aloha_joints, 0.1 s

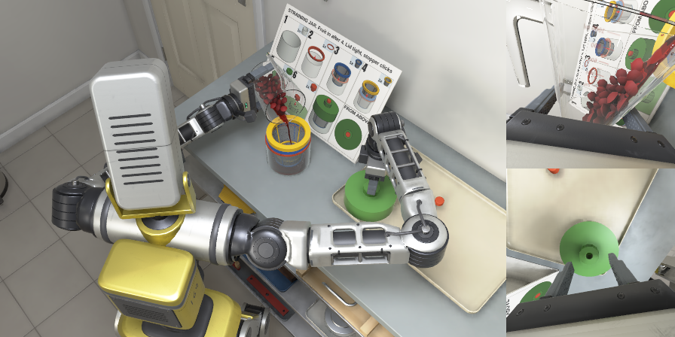R joints -46 98 49 108 96 -91 -64, 372 -414 113, 0 0 -100, -100 3 0, 64. L joints 47 10 -52 96 2 -35 131, 577 -101 204, 78 -62 -1, -4 -3 -100, 100. Torso joints 423. Base. Camera -415 -371 1229, 55 20 -81, 24 -97 -7
[0.827, 0.168, -0.913, 1.684, 0.039, -0.602, 2.291, 0.91, -0.810, 1.717, 0.856, 1.888, 1.680, -1.580, -1.116, 0.58, 0.423, 0.000, 0.000, 0.000]

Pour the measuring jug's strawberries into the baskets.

[0.828, 0.169, -0.916, 1.690, 0.032, -0.606, 2.284, 0.77, -0.809, 1.716, 0.857, 1.889, 1.679, -1.580, -1.116, 0.58, 0.423, 0.000, 0.000, 0.000]
